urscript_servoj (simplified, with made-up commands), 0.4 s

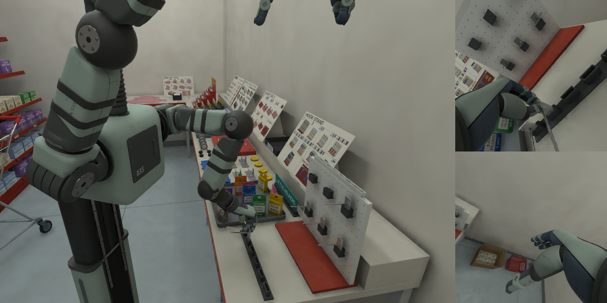R joints 155 -2 0 25 29 -93 -27, 527 -213 1554, 0 0 -100, 100 0 0, 81, tips 13 -10 103, 18 89 104, 3 89 105, -11 90 102. L joints 100 -12 22 125 70 43 79, 395 191 889, 11 6 -99, -88 -45 -13, 0, tips 13 -33 104, 19 -45 105, 6 -45 106, -9 -34 51. Torso joints 841. Base. Camera 545 -596 1523, -26 89 -38, 96 28 0
right: servoj([2.7006, -0.0419, -0.0023, 0.4443, 0.5077, -1.6149, -0.4712])
right: rq_move(0)
right: set_thumb([0.013, -0.010, 0.103])
right: set_index([0.018, 0.089, 0.104])
right: set_middle([0.003, 0.089, 0.105])
right: set_ring([-0.011, 0.090, 0.102])
left: servoj([1.7493, -0.2058, 0.3805, 2.1798, 1.2142, 0.7489, 1.3762])
left: rq_move(255)
left: set_thumb([0.013, -0.033, 0.104])
left: set_index([0.019, -0.045, 0.105])
left: set_middle([0.006, -0.045, 0.106])
left: set_ring([-0.009, -0.034, 0.051])
set_torso([0.841])
set_base([0.000, 0.000, 0.0000])

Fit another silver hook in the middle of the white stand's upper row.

left: servoj([2.0270, -0.1161, 0.4679, 2.3121, 1.1518, 0.6528, 1.2320])
left: set_thumb([0.014, -0.048, 0.099])
left: set_index([0.018, -0.040, 0.103])
left: set_middle([0.004, -0.037, 0.101])
left: set_ring([-0.009, -0.034, 0.049])
